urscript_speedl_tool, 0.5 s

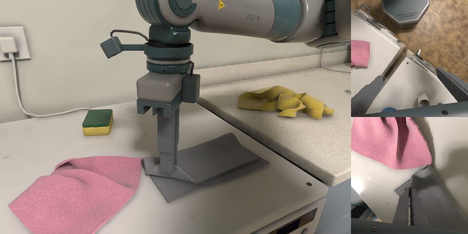R -9 256 358, 0 100 0, 29 0 96, 5. L -310 18 61, 0 100 0, -30 0 -95, 128. Camera 307, 0 42 91, 100 -1 0

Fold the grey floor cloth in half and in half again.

speedl(in_tool([-0.008, -0.008, 0.031, 0.00, 0.00, 0.00]), a=5) # right
rq_move(241) # right
speedl(in_tool([0.000, 0.000, 0.000, 0.00, 0.00, 0.00]), a=5) # left
rq_move(0) # left
